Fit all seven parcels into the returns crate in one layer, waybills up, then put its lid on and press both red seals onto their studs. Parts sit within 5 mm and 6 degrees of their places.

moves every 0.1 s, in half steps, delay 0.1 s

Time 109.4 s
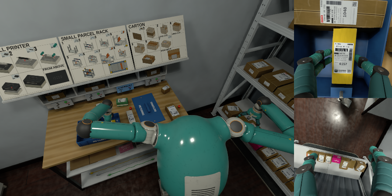C547 R676749410500600500442500582126t500425646i512574647m488574647e686694336 L413755419482598496478500598056t500537645i512464647m488464647e415664355

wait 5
L500498500
L500492500
L500482500
L500474500
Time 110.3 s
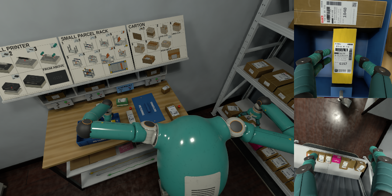C547 R676749410500600500442500582126t500425646i512574647m488574647e686694336 L413754419482598496478500598060t500539645i512462647m488462647e415664355

L500464500
L500454500
L500448500
L500446500
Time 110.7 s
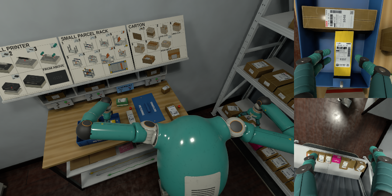C547 R676749410500600500442500582126t500425646i512574647m488574647e686694336 L413746419482598496478500598060t500539645i512462647m488462647e416662352

L498454498
L498474498
hold
hold
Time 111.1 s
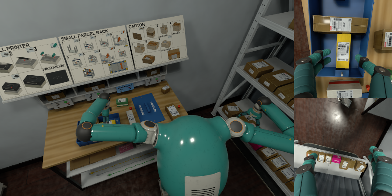C547 R676749410500600500442500582126t500425646i512574647m488574647e686694336 L413737419482598496479500598060t500539645i512462647m488462647e417661349

L511498504500500498500t500501500i500499500m500499500
L523494508502500498500
L538490515502500498500
L551488522502498498500
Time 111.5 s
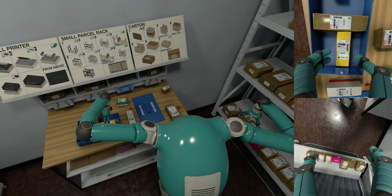C547 R676749410500600500442500582126t500425646i512574647m488574647e686694336 L415737419483598497478500598061t500540645i512462647m488462647e417661349

L566486527505498497500
L576486530505498495500
L577490535505498495500
L574496538507498495500
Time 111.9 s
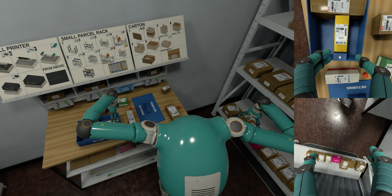C547 R676749410500600500442500582126t500425646i512574647m488574647e686694336 L428734425485599499477497597061t500540645i512461647m488462646e416662355

L574500540507496495500
L574504540507496495500
L574506542509496496500
L574506542509496498500
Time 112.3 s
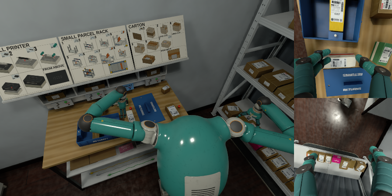C547 R676749410500600500442500582126t500425646i512574647m488574647e686694336 L445734433488599504475493596061t500540645i512461647m488462646e414666367

L576506541509496498500e505520574
L575504543509494496500
L575504543509494496500
L575506543507496495500
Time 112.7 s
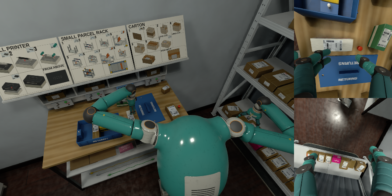C547 R676749410500600500442500582126t500425646i512574647m488574647e686694336 L461735442490599510471488595061t500540645i512461647m488462646e415671383

L575506543507496495500
L575504543509496496500
L576504541509496496500
L576506541509496496500
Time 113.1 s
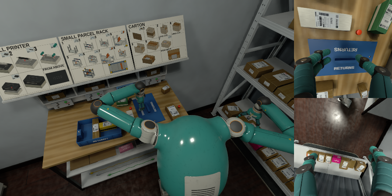C547 R676749410500600500442500582126t500425646i512574647m488574647e686694336 L477736451492599515467483593061t500540645i512461647m488462646e420676400

L574506540509496496500
L572506540509496496500e545510563
L574506542509496498500
L575506545509496496500
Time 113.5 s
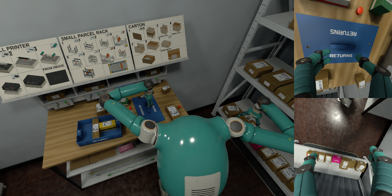C547 R676749410500600500442500582126t500425646i512574647m488574647e686694336 L493737460495598521464479591061t500540645i512461647m488462646e429680415

L575510543509494496500
L574508542509494496500
L574508540509496496500
L576506541509496496500
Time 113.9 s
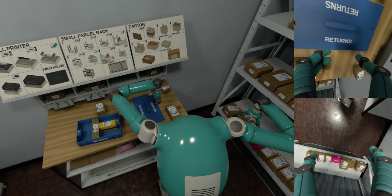C547 R676749410500600500442500582126t500425646i512574647m488574647e686694336 L510739469496596526460475588061t500540645i512461647m488462646e442683428

L576506541509496498500e565506543
L574506542509496498500e568506539
L568508549509496496500e565508532
L562510558509496498500
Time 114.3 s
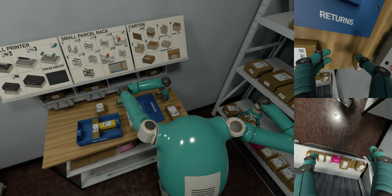C547 R676749410500600500442500582126t500425646i512574647m488574647e686694336 L526740478498595532456470585061t500540645i512461647m488462646e456685437

L553512565509496498500
L546514568508496499500
L537514572508496499500
L531514573508496499500
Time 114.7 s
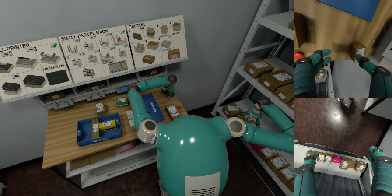C547 R676749410500600500442500582126t500425646i512574647m488574647e686694336 L538742491498593537453467582061t500540645i512461647m488462646e470688442

L516512568504496499500
L500508557500498498500
L492504543499498496500
L492504531
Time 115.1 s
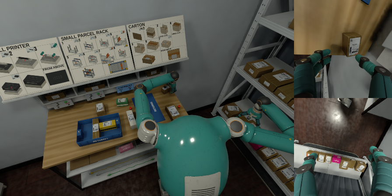C547 R676749410500600500442500582126t500425646i512574647m488574647e686694336 L542745506497592539451465580061t500540645i512461647m488462646e480690444

L495502517
L499502506500500500500
hold
hold
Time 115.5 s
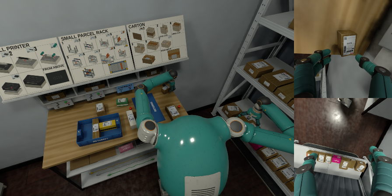C547 R676749410500600500442500582126t500425646i512574647m488574647e686694336 L541745510498592538450466580061t500540645i512461647m488462646e481691444

L498500502
L497502506498500500500
L495506507
L494508509498498500500
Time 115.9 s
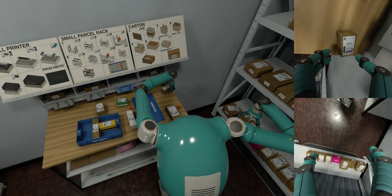C547 R676749410500600500442500582126t500425646i512574647m488574647e686694336 L541746511498593537450467580061t500540645i512461647m488462646e481691444

L492510513
L491510515498498500500
L489510514494496499500
L491508515491494496500
